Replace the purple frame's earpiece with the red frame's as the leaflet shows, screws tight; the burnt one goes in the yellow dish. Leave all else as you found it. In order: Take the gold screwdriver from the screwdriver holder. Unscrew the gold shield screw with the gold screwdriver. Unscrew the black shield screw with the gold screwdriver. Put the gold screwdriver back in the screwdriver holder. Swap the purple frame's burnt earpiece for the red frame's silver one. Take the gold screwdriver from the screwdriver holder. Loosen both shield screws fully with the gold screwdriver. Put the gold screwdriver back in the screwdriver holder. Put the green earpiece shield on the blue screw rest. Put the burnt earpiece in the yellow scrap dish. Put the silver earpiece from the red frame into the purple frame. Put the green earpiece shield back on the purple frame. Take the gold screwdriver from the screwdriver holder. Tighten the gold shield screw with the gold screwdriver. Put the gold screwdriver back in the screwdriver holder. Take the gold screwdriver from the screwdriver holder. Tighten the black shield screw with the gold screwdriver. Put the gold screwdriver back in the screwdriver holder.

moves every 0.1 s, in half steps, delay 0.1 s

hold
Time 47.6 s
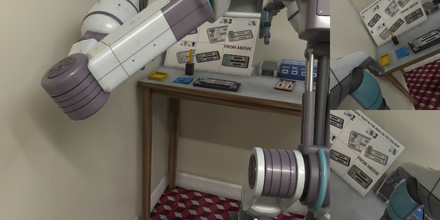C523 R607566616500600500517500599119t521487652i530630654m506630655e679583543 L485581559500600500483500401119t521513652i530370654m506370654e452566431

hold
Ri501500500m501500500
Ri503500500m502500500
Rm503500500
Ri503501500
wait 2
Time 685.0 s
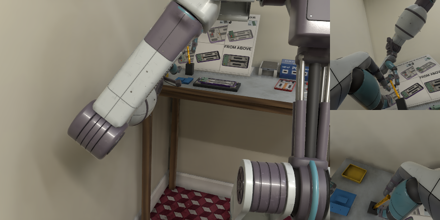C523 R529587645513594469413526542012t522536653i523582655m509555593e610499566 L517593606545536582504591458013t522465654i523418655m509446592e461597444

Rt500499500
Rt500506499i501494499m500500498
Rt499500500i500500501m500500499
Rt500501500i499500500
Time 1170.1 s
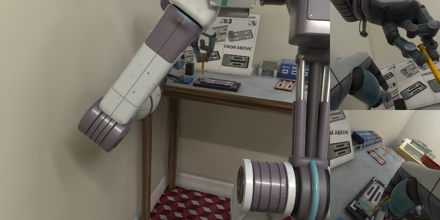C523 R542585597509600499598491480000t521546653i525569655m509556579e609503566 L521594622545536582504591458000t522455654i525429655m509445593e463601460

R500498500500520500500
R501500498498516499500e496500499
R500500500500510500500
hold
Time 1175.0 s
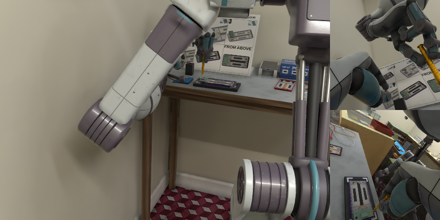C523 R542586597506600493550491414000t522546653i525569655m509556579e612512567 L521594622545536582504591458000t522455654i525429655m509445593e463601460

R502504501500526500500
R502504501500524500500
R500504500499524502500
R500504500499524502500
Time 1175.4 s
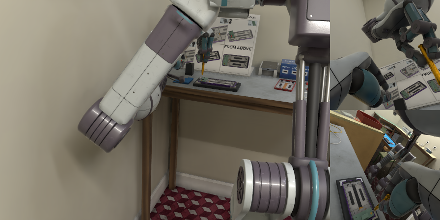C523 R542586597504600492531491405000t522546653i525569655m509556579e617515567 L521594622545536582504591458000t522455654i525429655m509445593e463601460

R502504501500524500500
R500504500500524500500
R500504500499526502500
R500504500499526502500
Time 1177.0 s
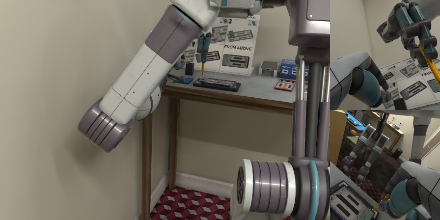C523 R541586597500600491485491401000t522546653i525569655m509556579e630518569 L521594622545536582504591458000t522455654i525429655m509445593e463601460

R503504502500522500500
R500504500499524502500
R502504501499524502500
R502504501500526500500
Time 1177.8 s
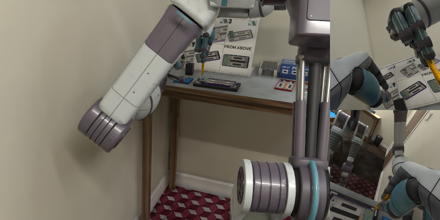C523 R542586597497600491453491412000t522546653i525569655m509556579e642520568 L521594622545536582504591458000t522455654i525429655m509445593e463601460

R500504500500526500500
R502504501500524500500
R500504500500524503500
R500504500500524503500
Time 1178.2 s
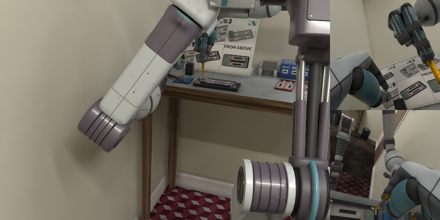C523 R542586597496600492438491422000t522546653i525569655m509556579e649520568 L521594622545536582504591458000t522455654i525429655m509445593e463601460

R500504500500526500500
R500504503500526500500
R500504500499524502500
R501504498499524502500
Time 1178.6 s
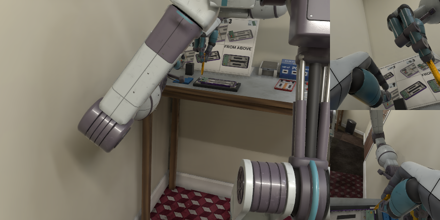C523 R541586597494600493424491435000t522546653i525569655m509556579e656519567 L521594622545536582504591458000t522455654i525429655m509445593e463601460

R503504500500526500500
R500502500502524501500
R500502500502524501500
R500504500500526500500
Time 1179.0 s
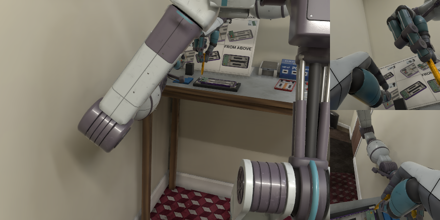C523 R541586597493600494414491450000t522546653i525569655m509556579e662518566 L521594622545536582504591458000t522455654i525429655m509445593e463601460

R502504501500526500500
R501502498499524502500
R501502498500524503500
R502504501502524501500
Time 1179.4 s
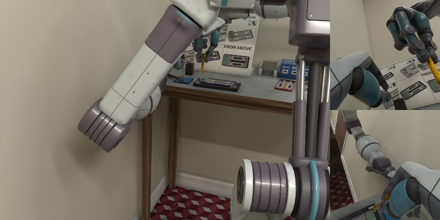C523 R541586597492600495406491467000t522546653i525569655m509556579e668516565 L521594622545536582504591458000t522455654i525429655m509445593e463601460

R500502500500522500500
R500502503500520500500
R500504503500516500500
R502504501500512500500
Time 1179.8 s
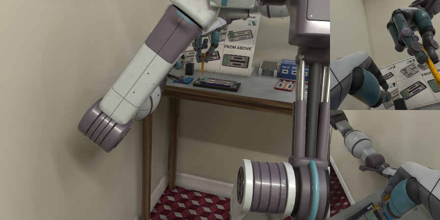C523 R542586598492600497402491482000t522546653i525569655m509556579e672512564 L521594622545536582504591458000t522455654i525429655m509445593e463601460

hold
hold
hold
R497500500
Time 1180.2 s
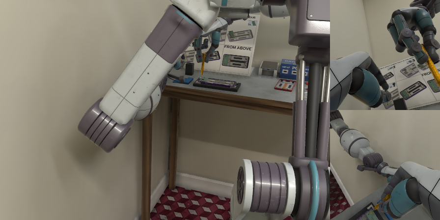C523 R542586598491600497401491486000t522546653i525569655m509556579e673510564 L521594622545536582504591458000t522455654i525429655m509445593e463601460

R497496500501498498500
R498494499501492498500
R500494500500482500500
R500496500500470500500
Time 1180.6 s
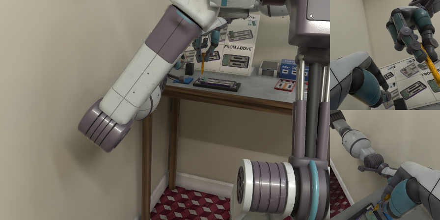C523 R541585597492600497402492481000t522546653i525569655m509556579e672510564 L521594622545536582504591458000t522455654i525429655m509445593e463601460

R499496502500460500500
R499498502498448499500
R498500499498438499500
R498500499500426500500
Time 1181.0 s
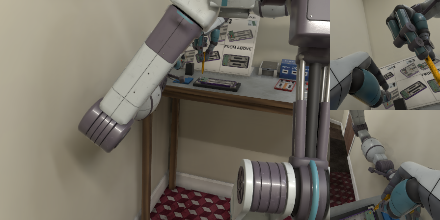C523 R542584598493600494414491450000t522546653i525569655m509556579e665516566 L521594622545536582504591458000t522455654i525429655m509445593e463601460

R497500500501416498500
R496500499500412497500
R496500499500412497500
R496500499501412496500
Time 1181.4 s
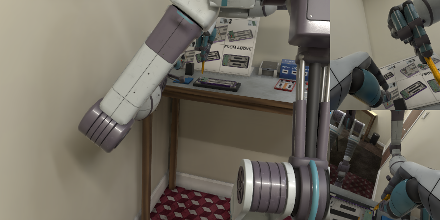C523 R542584597496600492458491410000t522546653i525569655m509556579e645519568 L521594622545536582504591458000t522455654i525429655m509445593e463602460

R497500500501412496500
R496498499502412497500
R498498499502412497500
R498498499503412495500e422464489
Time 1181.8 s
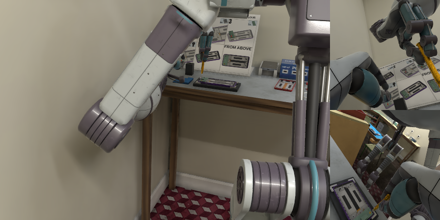C523 R541584597501600491521491403000t522546653i525569655m509556579e623517568 L521594622545536582504591458000t522455654i525429655m509445593e463602460

R498500499503412495500e434444490
R498498499502412497500e450434492
R500498497502412497500
R501498498502412497500
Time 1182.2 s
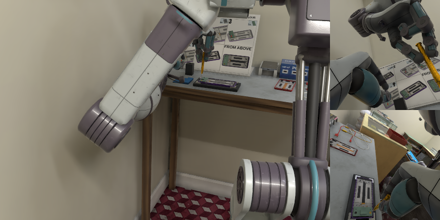C523 R541584597506600495576492435000t522546653i525569655m509556579e610507566 L521594622545536582504591458000t522455654i525429655m509445593e463601460

R501500498501412498500e506476502
R501500498503412500500e525494506
R501500498503412500500e543510508
R500496500502412501500e554518511
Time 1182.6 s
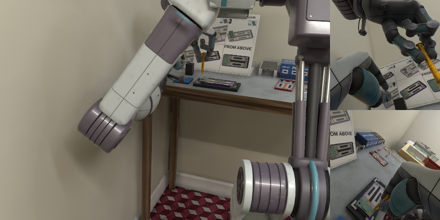C523 R541584597508600500600492495000t522546653i525569655m509556579e610502567 L521594622545536582504591458000t522455654i525429655m509445593e463602460

R502504497502414501500e565532511
R501500498502414501500e576540509
R500498500502412501500e583538507
R503502500502412501500e593546504
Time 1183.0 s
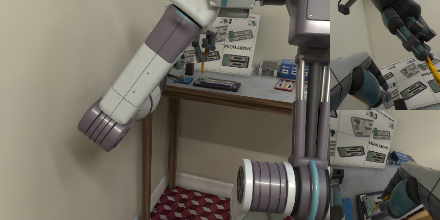C523 R541584597506600504583493556000t522546653i525569655m509556579e623508569 L521594622545536582504591458000t522455654i525429655m509445593e463601460

R503500500503412502500e600546499
R503500500502412504500e603524496
R503498500502412504500
R503498500502412504500
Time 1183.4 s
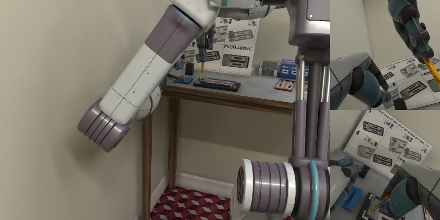C523 R542584598502600507532493594000t522546653i525569655m509556579e643515569 L521594622545536582504591458000t522455654i525429655m509445593e463601460

R501500498500412503500e606490484
R500500500499412504500
R502500501499414504500
R502498501499420504500
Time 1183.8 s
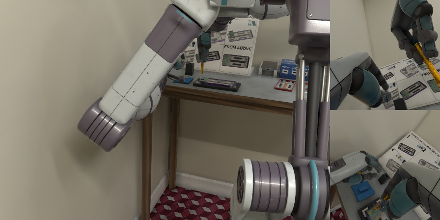C523 R541584597498600507469492595000t522546653i525569655m509556579e663511566 L521594622545536582504591458000t522455654i525429655m509445593e463601460

R502496501499430504500
R502498501498442503500
R502498501498452503500
R499498502498464503500
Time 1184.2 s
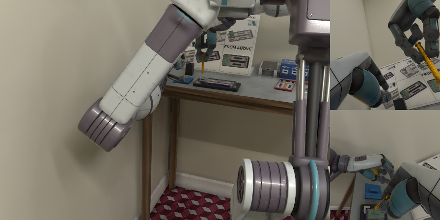C523 R541584597495600505428493569000t522546653i525569655m509556579e675505563 L521594622545536582504591458000t522455654i525429655m509445593e463601460

R500500503498476503500
R500500500498490503500
R500502500499502502500
R500504500499508502500
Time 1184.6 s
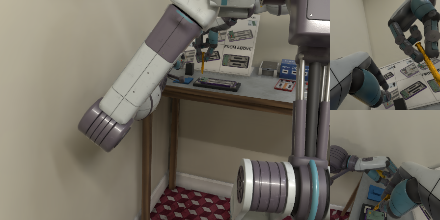C523 R542584598493600503419492558000t522546653i525569655m509556579e677501563 L521594622545536582504591458000t522455654i525429655m509445593e463601460

R500502500499508502500
hold
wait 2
R500502500
hold
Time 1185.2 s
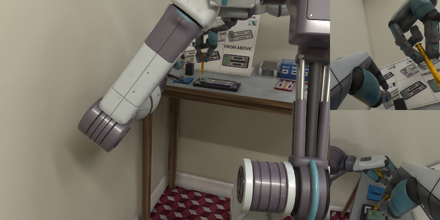C523 R542585598492600503422492562000t522546653i525569655m509556579e677503563 L521594622545536582504591458000t522455654i525429655m509445593e463601460

R500502500
R498502499
R498504499
R500504500
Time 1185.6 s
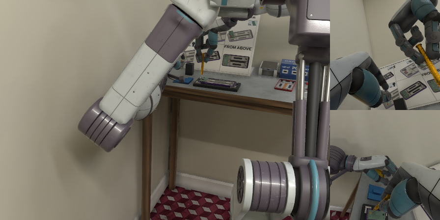C523 R541585598492600503422492562000t522546653i525569655m509556579e677503563 L521594622545536582504591458000t522455654i525429655m509445593e463601460

hold
hold
R500504500500504500500
R500504500500510500500
R498504499500514500500
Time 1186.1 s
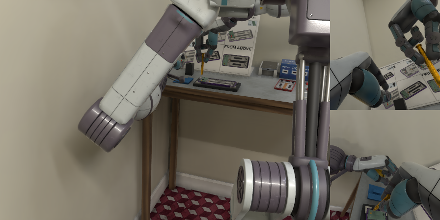C523 R541585598492600503422492563000t522546653i525569655m509556579e677504563 L521594622545536582504591458000t522455654i525429655m509445593e463601460

R500504497500518500500
R500504497501522498500
R501504498501524498500
R498504499502526501500
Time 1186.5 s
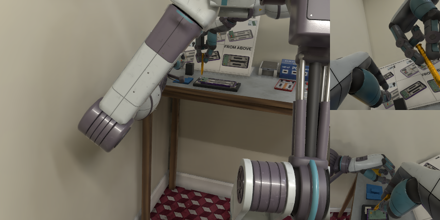C523 R541585597492600504431492572000t522546653i525569655m509556579e676507563 L521594622545536582504591458000t522455654i525429655m509445593e463601460

R498504499502526501500
R500504500501524498500
R500504500501524498500
R500504500500526500500
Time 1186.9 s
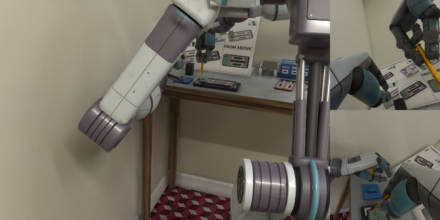C523 R541585597493600506446491583000t522546653i525569655m509556579e673511564 L521594622545536582504591458000t522455654i525429655m509445593e463601460

R500504500500526500500
R501504498500526497500
R501504498500526497500
R500504500501526498500
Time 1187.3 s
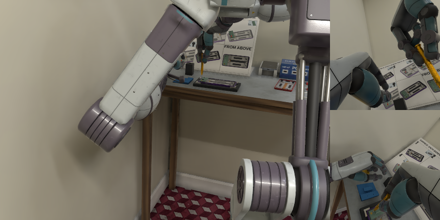C523 R541585597494600507462491592000t522546653i525569655m509556579e669513565 L521594622545536582504591458000t522455654i525429655m509445593e463601460

R500504500501524498500
R500504500501524498500
R500504500501526498500
R499504502500526500500
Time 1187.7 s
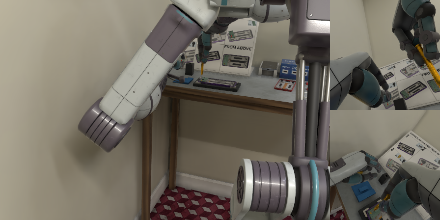C523 R541585597496600508479491597000t522546653i525569655m509556579e664515566 L521594622545536582504591458000t522455654i525429655m509445593e463601460

R499504502498526499500
R500504500500526497500
R501504498501526498500
R500504497501524498500
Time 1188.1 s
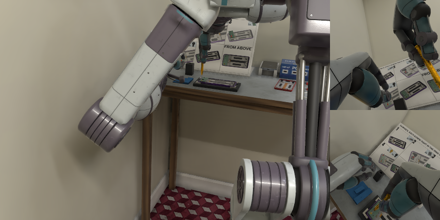C523 R541585597497600508498492600000t522546653i525569655m509556579e658517567 L521594622545536582504591458000t522455654i525429655m509445593e463601460

R500506500500524497500
R500506500500526497500
R498506499500526500500
R500506500500526500500
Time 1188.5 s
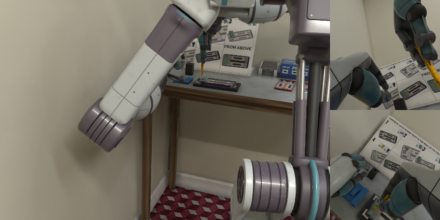C523 R541585597499600509519491598000t522546653i525569655m509556579e651520568 L521594622545536582504591458000t522455654i525429655m509445593e463601460

R500506500500526497500e465496505
R500506500500526497500
R499504502501524498500
R498504499498524499500
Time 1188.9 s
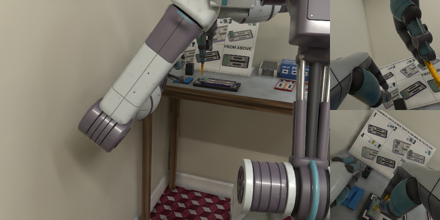C523 R541585597501600509535491593000t522546653i525569655m509556579e646519568 L521594622545536582504591458000t522455654i525429655m509445593e463601460

R500506500498526499500
R500506500501526498500
R500506500501526498500
R500506500498524499500
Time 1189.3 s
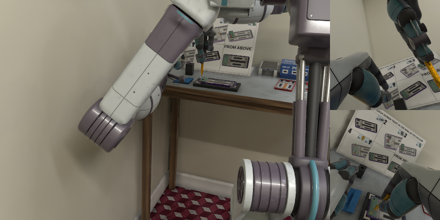C523 R541585597503600509553491584000t522546653i525569655m509556579e638523568 L521594622545536582504591458000t522455654i525429655m509445593e463601460

R499506502498524499500
R499506502500526497500e471502499
R500506500501526498500e469480503
R500506500500526500500e471464504
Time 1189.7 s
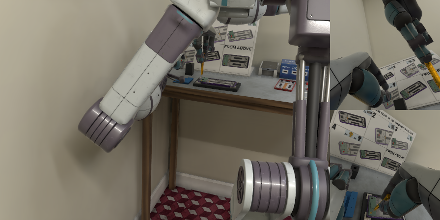C523 R541585597504600508566492574000t522546653i525569655m509556579e634524568 L521594622545536582504591458000t522455654i525429655m509445593e463601460

R502506501498524499500e471462504
R500504500498522499500e472466502
R501504498498520499500e474472502
R501504498498516499500e480478501
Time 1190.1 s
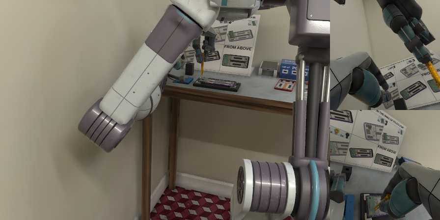C523 R541585597505600507578492562000t521546653i525569655m509556579e628516569 L521594622545536582504591458000t522455654i525429655m509445593e463601460

R501504498500512500500
hold
R502504501498502499500
hold
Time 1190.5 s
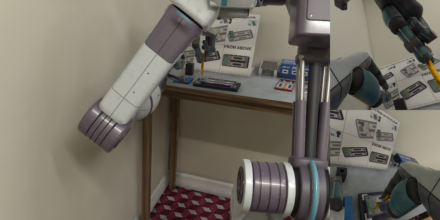C523 R541585597506600507584492554000t521546653i525569655m509556579e626514569 L521594622545536582504591458000t522455654i525429655m509445593e463601460

hold
R500504500500504500500e493490500
R500506500500510500500
R499506502500514500500e484486499
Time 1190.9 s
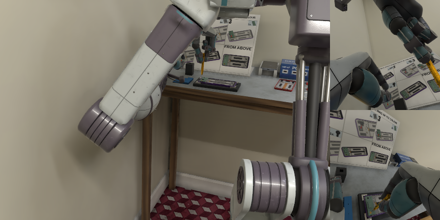C523 R542585597506600506584492553000t521546653i525569655m509556579e625513569 L521594622545536582504591458000t522455654i525429655m509445593e463601460

R499506502500518500500e478482500
R499506502500522500500e477480498
R500504500498524499500e475484497
R500504503498526499500e475484497
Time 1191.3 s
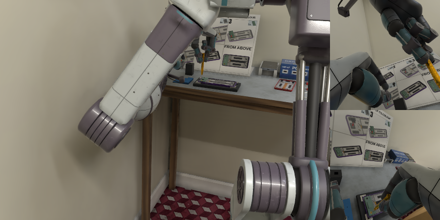C523 R541586597507600506591492542000t521546653i525569655m509556579e621509568 L521594622545536582504591458000t522455654i525429655m509445593e463601460

R500506503498526499500e477488498
R502506501500526500500e480488498
R500504500500524500500e479490495
R500506500498524499500e479492495
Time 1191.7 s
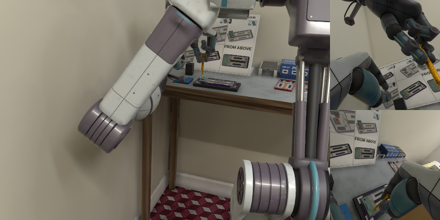C523 R541586597508600504597491524000t521546653i525569655m509556579e617506568 L521594622545536582504591458000t522455654i525429655m509445593e463602460

R500506500498526499500e481494496
R500506500500526500500e482496497
R499504502500526500500e483496496
R499504502497526500500e483496496
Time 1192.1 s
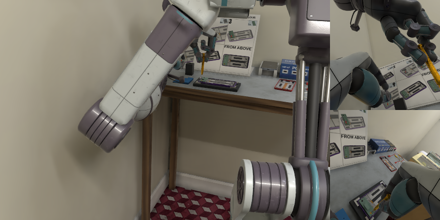C523 R541586597509600503599491505000t521546653i525569655m509556579e613504567 L521594622545536582504591458000t522455654i525429655m509445593e463601460

R500506500497524500500
R502506501500524500500e488500496
R502504501500526500500
R500504500500526500500e487498498
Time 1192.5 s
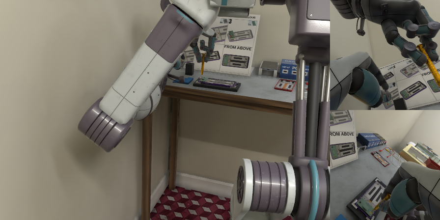C523 R541586597509600501599491487000t521546653i525569655m509556579e610503566 L521594622545536582504591458000t522455654i525429655m509445593e463601460

R500506500498524499500
R499504502498524499500e491502499
R500506503499526502500
R502506501500526500500e496504499
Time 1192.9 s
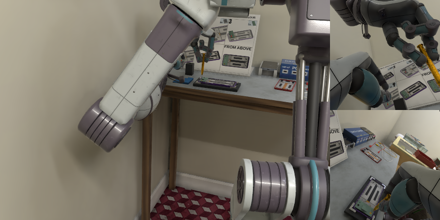C523 R541586597509600499594491469000t521546653i525569655m509556579e608503566 L521594622545536582504591458000t522455654i525429655m509445593e463601460

R502504501500526500500
R500506500498524499500
R500506503497524500500
R500506503499526502500e500508500
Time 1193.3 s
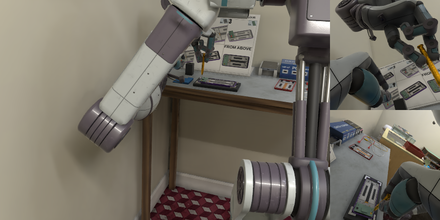C523 R542586597509600497587491451000t521546653i525569655m509556579e607504566 L521594622545536582504591458000t522455654i525429655m509445593e463601460

R502506501500526500500
R500506500500524500500
R500506500500524500500
R500506500500526500500
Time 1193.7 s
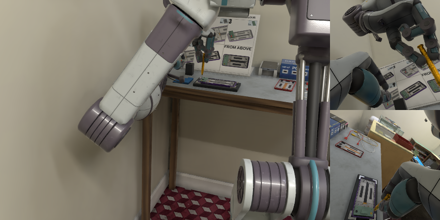C523 R541586597508600496576491436000t521546653i525569655m509556579e607506566 L521594622545536582504591458000t522455654i525429655m509445593e463601460

R502506501499526502500e510522502
R502504501499526502500
R502506501498526499500e513524502
R500506500498526499500e513532502
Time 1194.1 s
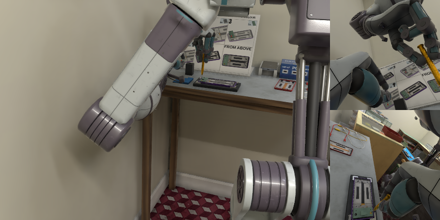C523 R541586597507600494563491423000t521546653i525569655m509556579e610509566 L521594622545536582504591458000t522455654i525429655m509445593e463601460

R500506500500524500500
R500506503500524500500e518522503
R503504502499526502500
R502504501499524502500
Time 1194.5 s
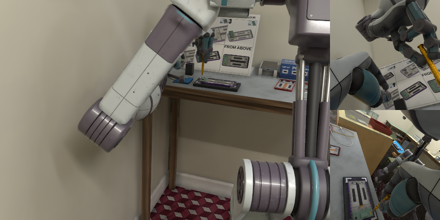C523 R541586597506600493547491412000t521546653i525569655m509556579e612514567 L521594622545536582504591458000t522455654i525429655m509445593e463601460

R500504503500520500500
R499504502500516500500
R499504502500512500500
hold
